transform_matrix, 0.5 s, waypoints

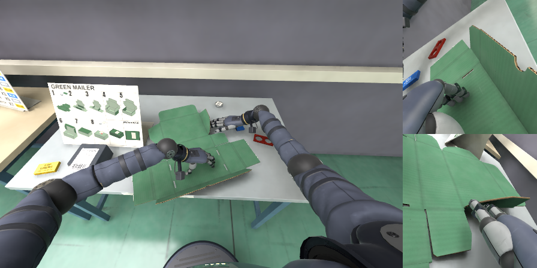R 649 -241 3, 6 16 -99, 47 87 17, 29, tips 56 104 74, 23 143 97, 5 153 102, -18 145 97, -40 120 89. L 459 -67 13, 2 -6 -100, -15 99 -6, 96, tips 15 17 119, 21 -106 124, 4 -107 125, -13 -107 122, -28 -105 102. Base. Head -10 48. Camera 125 -13 623, 66 -12 -74, -17 -98 0
right matrix: -0.883 0.465 0.062 0.649 0.469 0.869 0.159 -0.241 0.020 0.170 -0.985 0.003; gripper: 0.029; thumb: 0.056 0.104 0.074; index: 0.023 0.143 0.097; middle: 0.005 0.153 0.102; ring: -0.018 0.145 0.097; little: -0.040 0.120 0.089
left matrix: -0.988 -0.152 0.018 0.459 -0.153 0.986 -0.060 -0.067 -0.009 -0.063 -0.998 0.013; gripper: 0.096; thumb: 0.015 0.017 0.119; index: 0.021 -0.106 0.124; middle: 0.004 -0.107 0.125; ring: -0.013 -0.107 0.122; little: -0.028 -0.105 0.102
base: 0.000 0.000 0.000
head: -0.174 0.839

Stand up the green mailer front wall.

right matrix: -0.943 0.326 0.071 0.652 0.334 0.923 0.192 -0.241 -0.003 0.205 -0.979 0.019; gripper: 0.030; thumb: 0.056 0.104 0.075; index: 0.031 0.147 0.092; middle: 0.004 0.153 0.102; ring: -0.018 0.145 0.098; little: -0.040 0.123 0.085
left matrix: -0.990 -0.140 0.001 0.458 -0.140 0.990 -0.023 -0.066 0.002 -0.022 -1.000 -0.001; thumb: 0.010 0.015 0.120; middle: 0.005 -0.110 0.125
head: -0.173 0.838
